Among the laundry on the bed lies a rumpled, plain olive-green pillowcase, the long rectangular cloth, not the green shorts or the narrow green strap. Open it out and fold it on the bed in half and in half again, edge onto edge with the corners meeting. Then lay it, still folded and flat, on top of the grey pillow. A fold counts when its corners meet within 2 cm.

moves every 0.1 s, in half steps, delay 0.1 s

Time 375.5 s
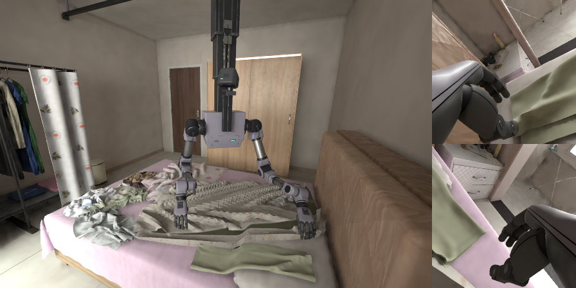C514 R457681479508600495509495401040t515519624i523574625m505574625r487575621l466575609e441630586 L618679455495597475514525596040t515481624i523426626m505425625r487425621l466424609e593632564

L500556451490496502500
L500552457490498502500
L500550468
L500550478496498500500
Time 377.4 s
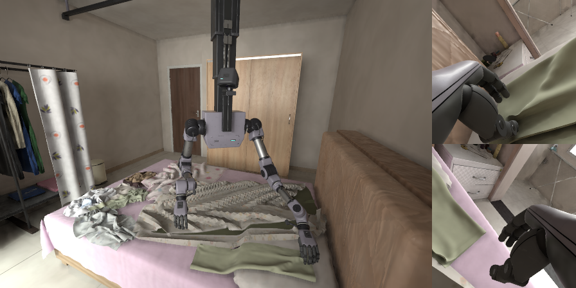C514 R457681479508600495509495401040t515519624i523574625m505574625r487575621l466575609e441630586 L618702441495594466511534593040t515481624i523426626m505425625r487425621l466424609e593624542

L500502500
L502504510
L501504519
L500504522t499501501
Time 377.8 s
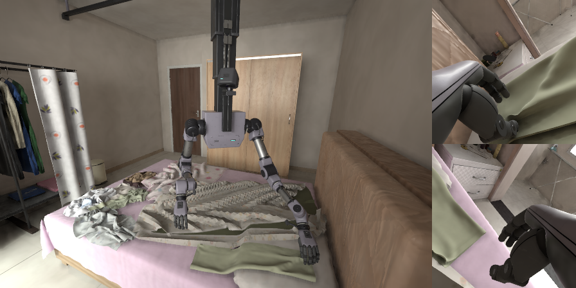C514 R457681479508600495509495401040t515519624i523574625m505574625r487575621l466575609e441630586 L618703442495594466511534593040t515480624i523426626m505425625r487425621l466424609e593625543

L500506522
L501508519t499503501
L502508521t499505501
L501508523t499507501
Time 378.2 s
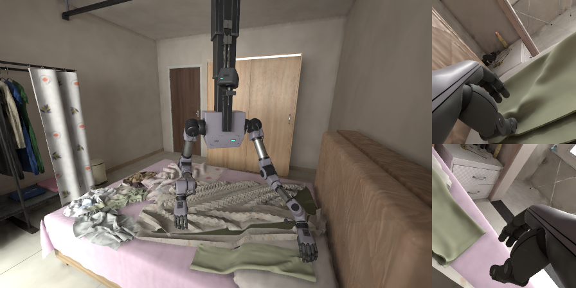C514 R457681479508600495509495401040t515519624i523574625m505574625r487575621l466575609e441630586 L618703445495594466511534593036t515476624i523426626m505425625r487425621l466424609e593627548

L501508523t499509501
L499510515t499510501
Lt500512501
Lt500513501
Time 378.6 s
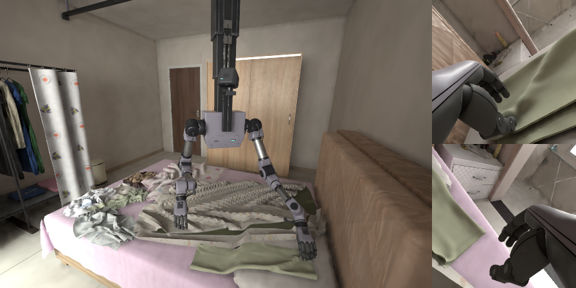C514 R457681479508600495509495401040t515519624i523574625m505574625r487575621l466575609e441630586 L618704448495594466511535593034t515474624i523426626m505425625r487425621l466424609e593628551

Lt499514501
Lt499514501
Lt499515500
L500496504t499516500
L499486509t499516500
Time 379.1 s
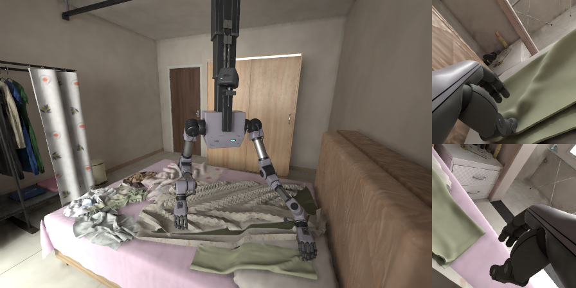C514 R457681479508600495509495401040t515519624i523574625m505574625r487575621l466575609e441630586 L618703448495594466511535593038t515478624i523426626m505425625r487425621l466424609e593628551

L494476511502502499500
L484466508
L472456505504502499500t500497501
L457460506506502498500t501490501
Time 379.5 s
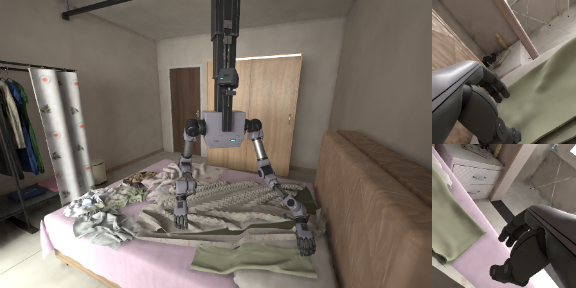C514 R457681479508600496509495401040t515519624i523574625m505574625r487575621l466575609e441630586 L616697450495594467512533594052t514492624i523426626m505425625r487425621l466424609e592630555

L446464510508502499500t501490500
L439462513508504499500t500493500
L440460512508504499500
L452466508508502499500
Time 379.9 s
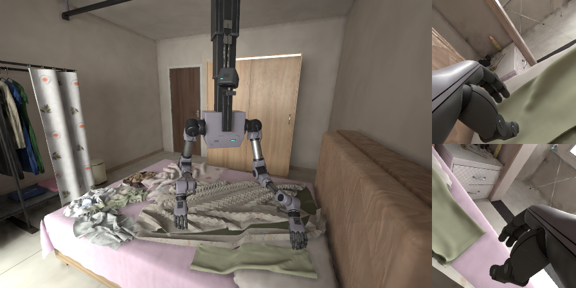C514 R457681479508600496509495401040t515519624i523574625m505574625r487575621l466575609e441630586 L605689452496596473514528595041t515482625i523426626m505425625r487425621l466424609e583634561

L466478507
L484488502
hold
hold
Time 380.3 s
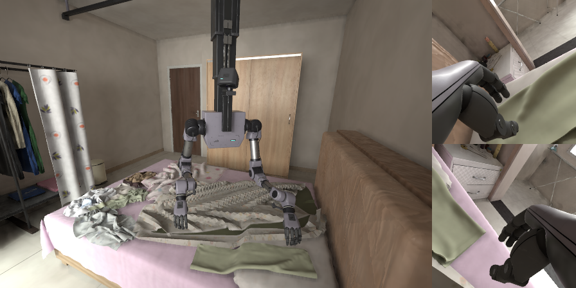C514 R457681479508600496509495401040t515519624i523574625m505574625r487575621l466575609e441630586 L599685454496597475515525596041t515481625i523426626m505425625r487425621l466424609e577635563

hold
hold
hold
L497500499
hold
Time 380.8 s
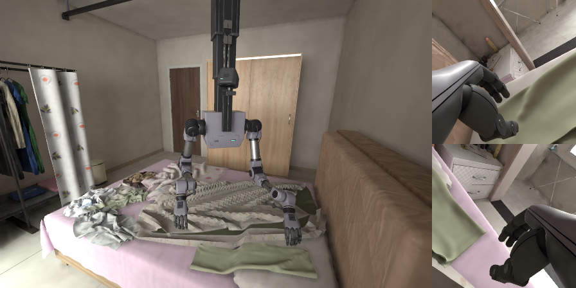C514 R457681479508600496509495401040t515519624i523574625m505574625r487575621l466575609e441630586 L599685454496597475515525596041t515481625i523426626m505425625r487425621l466424609e577635563

hold
hold
L479510502501510504500
L458518501500520506500
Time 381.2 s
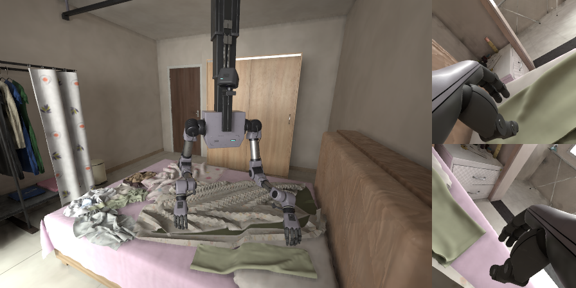C514 R457681479508600496509495401040t515519624i523574625m505574625r487575621l466575609e441630586 L598685453496597476516525596041t515481625i523426626m505425625r487425621l466424609e576635563

L443522503499528509500
L437522503498530511500
L433524505499532513500
L431524505501532513500
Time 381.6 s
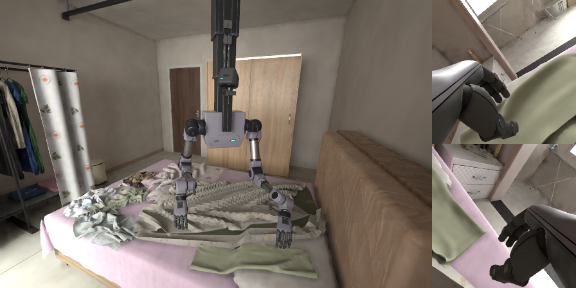C514 R457681479508600496509495401040t515519624i523574625m505574625r487575621l466575609e441630586 L583690454482596478536527589041t515481625i523426626m505425625r487425621l466424609e575635560

L434526506500530511500
L438528505500528511500
L454532503499520509500
L475534501500512504500
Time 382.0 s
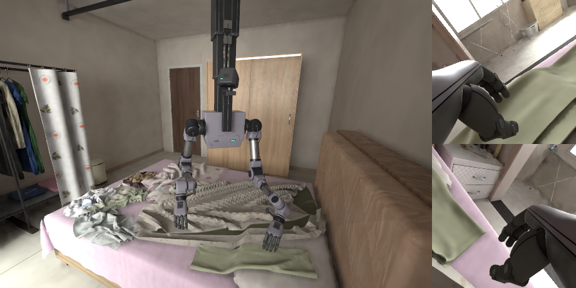C514 R457681479508600495509495401040t515519624i523574625m505574625r487575621l466575609e441630586 L570697455472594482550531581041t515481625i523426626m505425625r487425621l466424609e574633555

L490534502
L498530501
L502516499
hold
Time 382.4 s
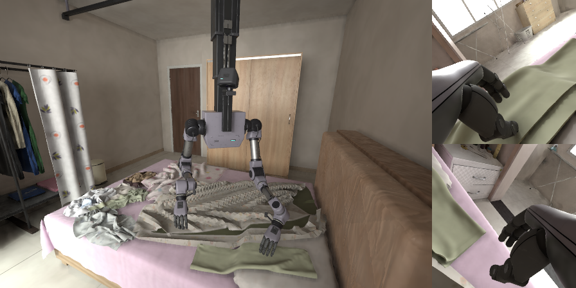C514 R457681479508600495509495401040t515519624i523574625m505574625r487575621l466575609e441630586 L568702456470594483552531580041t515481625i523426626m505425625r487425621l466424609e575632552

hold
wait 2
L500502500t500500499
hold
L498502501
